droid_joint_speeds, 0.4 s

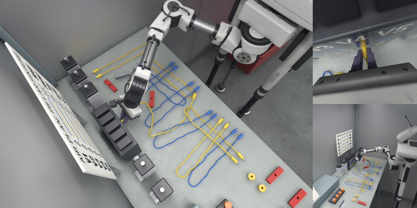R joints 69 101 -94 103 81 -60 42, 828 -157 950, 49 -2 -87, -4 -100 0, 13. Torso joints 634. Base. Camera 885 192 1846, -23 -32 -92, -76 64 -3

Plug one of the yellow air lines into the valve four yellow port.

[0.00, 0.00, 0.00, 0.00, 0.01, -0.01, 0.00, 0.77, 0.000, 0.000, 0.000, 0.000]
